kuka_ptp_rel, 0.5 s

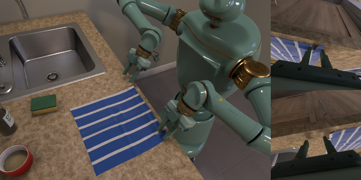R joints 129 29 -103 126 102 -95 125, 503 -76 29, 53 4 -85, -6 100 1, 50. L joints 102 62 -77 134 99 -106 104, 513 240 17, 54 0 -84, 0 100 0, 30. Torso joints 190. Camera 803 480 638, -35 -57 -74, -88 47 6

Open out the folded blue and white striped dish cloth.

R: PTP_REL {A1 0.59, A2 1.80, A3 2.23, A4 -1.40, A5 2.05, A6 0.71, A7 -7.28}
